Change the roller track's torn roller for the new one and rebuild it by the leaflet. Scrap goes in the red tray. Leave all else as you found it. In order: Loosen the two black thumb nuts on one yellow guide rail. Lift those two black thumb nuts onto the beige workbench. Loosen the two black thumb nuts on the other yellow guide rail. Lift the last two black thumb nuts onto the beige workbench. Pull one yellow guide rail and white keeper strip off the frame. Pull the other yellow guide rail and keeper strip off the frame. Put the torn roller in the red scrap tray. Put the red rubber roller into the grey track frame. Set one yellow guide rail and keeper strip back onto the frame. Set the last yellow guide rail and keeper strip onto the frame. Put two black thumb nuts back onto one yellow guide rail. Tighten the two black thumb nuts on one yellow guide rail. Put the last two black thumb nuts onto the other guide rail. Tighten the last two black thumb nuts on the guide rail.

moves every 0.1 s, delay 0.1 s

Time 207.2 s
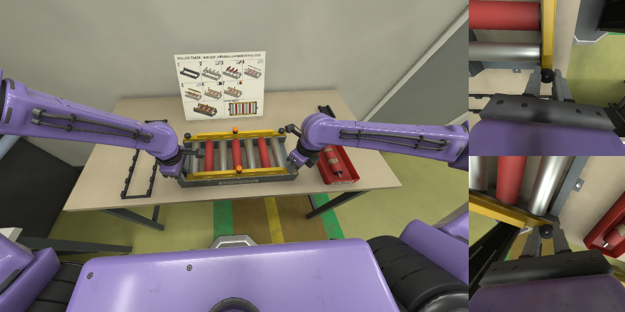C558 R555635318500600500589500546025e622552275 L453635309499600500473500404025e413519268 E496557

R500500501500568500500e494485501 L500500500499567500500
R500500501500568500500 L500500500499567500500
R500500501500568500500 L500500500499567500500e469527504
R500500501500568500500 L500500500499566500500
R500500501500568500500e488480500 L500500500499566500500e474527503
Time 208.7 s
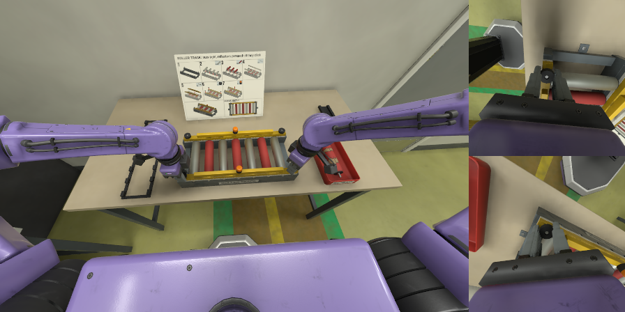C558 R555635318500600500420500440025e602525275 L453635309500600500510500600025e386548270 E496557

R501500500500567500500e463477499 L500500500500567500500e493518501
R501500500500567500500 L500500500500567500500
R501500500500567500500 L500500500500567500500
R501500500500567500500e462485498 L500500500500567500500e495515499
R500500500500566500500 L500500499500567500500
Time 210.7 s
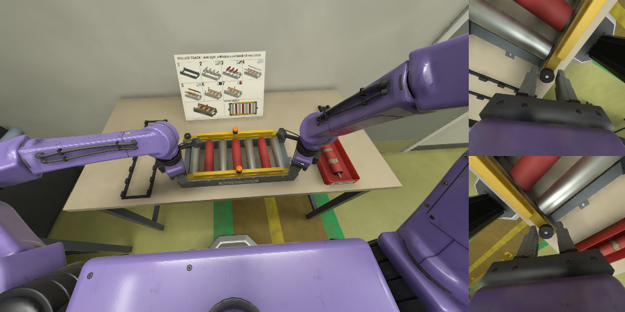C558 R555635318500600500541500591037e560510272 L453635309500600500540500408037e380563271 E496557

R500500499500499500500 L500499500500500500500
R500497499500494500500 L500496500500495500500
R500493499500487500503 L500492500500488500503
R502484500500475500500 L499484499500475500500e499492496
R503478500500466500515 L497478499500466500516e498489493
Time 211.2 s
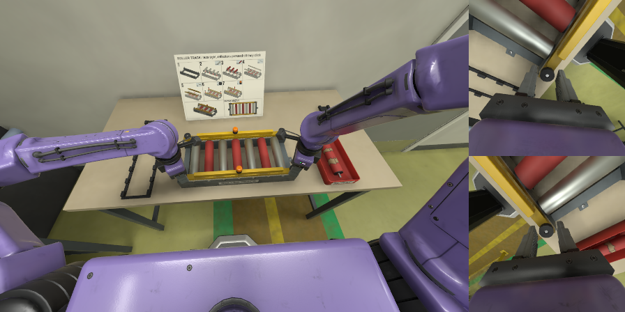C558 R556633318500600500528500596040e563509270 L453633309500600500552500414040e380562270 E496557

R505478500500468500500 L496478499500468500500
R506483500500476500500 L495483499500476500500
R506487500500483500500 L495487500500482500500
R506489501500485500500e518499491 L494488500500485500500
R506489501500486500500 L494489500500486500500
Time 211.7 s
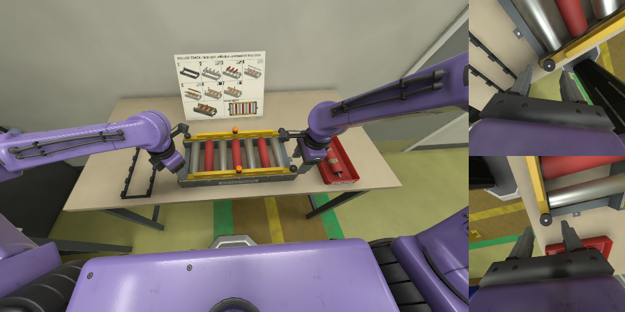C558 R557625318500600500492500600055e570507265 L451625309500600500578500438055e379558267 E496557

R505489499499486500500 L494489499499486500500
R504489496498486501500e550511494 L494489499499486500500
R505488498499485500518e589531496 L493487500500485500519
R509486502500484500500e610552496 L492485500500484500500
R514484505502482500500e595561495 L492483500500482501500
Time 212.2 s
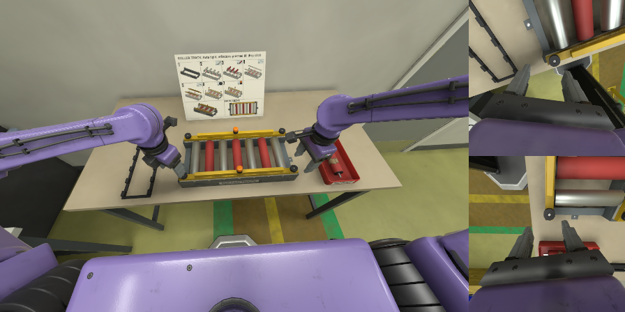C558 R560619317500600498467501595073e598515261 L448619308501600500591499459074e378555263 E496557

R515483505502482500500e571559494 L491482500500481501500
R512482503501481499507e550551495 L488482499500481500506
R510482501500482499500e535542496 L487483499500481500500
R510483500500482499500e525534496 L487484499500482500500
R508488500500486499500e516523497 L492488500499486500500
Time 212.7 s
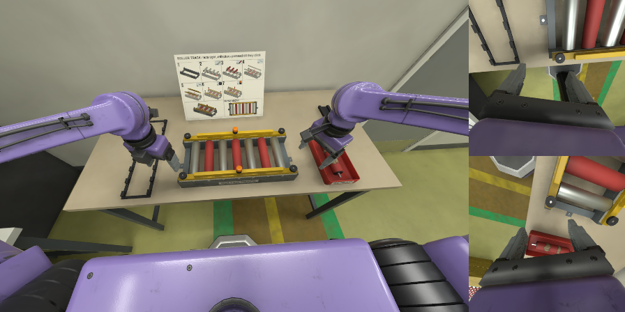C558 R565612319500600500445500583080e620534259 L444612308500600500599500484080e376554258 E496557

R506494500
R502498500 L499498500
hold
hold
hold
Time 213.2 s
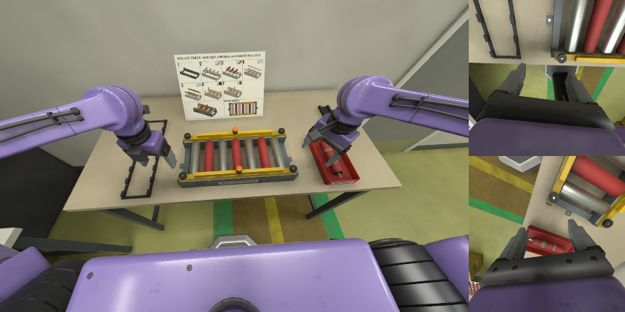C558 R567610319500600500437500578080e624540259 L442610308501600500600499494080e375553256 E496557

hold
hold
L501500500
hold
hold
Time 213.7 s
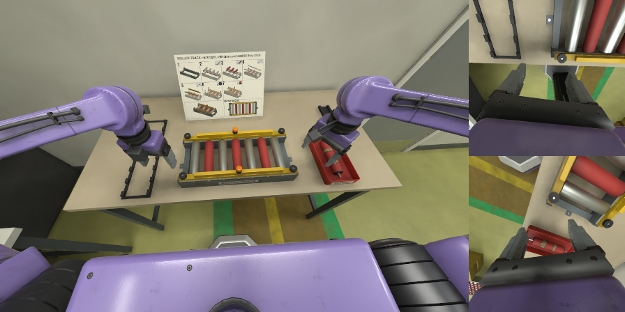C558 R567610319500600500437500578080e623540259 L442610308500600500600500494080e375553257 E496557

hold
hold
hold
hold
hold
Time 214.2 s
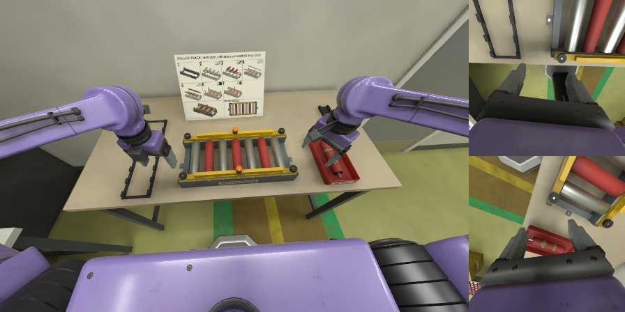C558 R567610319500600500437500578080e623540259 L442610308500600500600500494080e376553257 E496557

done
